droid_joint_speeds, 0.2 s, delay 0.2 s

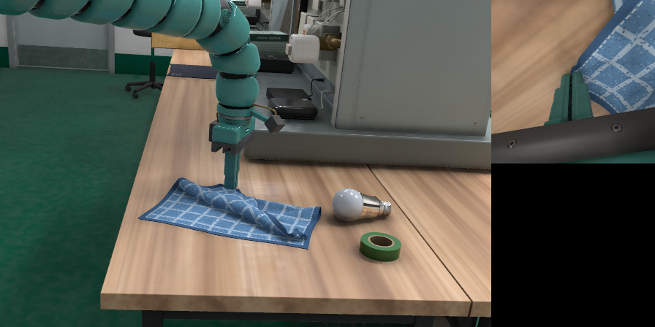R joints 45 27 -22 -1 -7 -26 68, 733 -309 14, 0 0 -100, -92 -38 0, 1. Torso joints 660. Camera -44 -985 421, 73 60 -34, 66 -75 7

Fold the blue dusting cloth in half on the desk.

[-0.05, -0.13, 0.03, 0.18, -0.25, -0.14, -0.13, 1.00, -0.002]
